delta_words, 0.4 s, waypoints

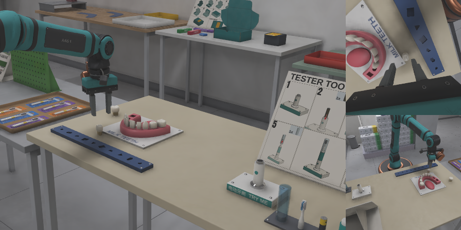R -234 516 1433, 1 100 0, -86 1 -51, 42. Camera 1404, 1 34 94, 100 -2 0

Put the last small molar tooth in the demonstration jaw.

R left 6 down 57 near 3 ccw 2
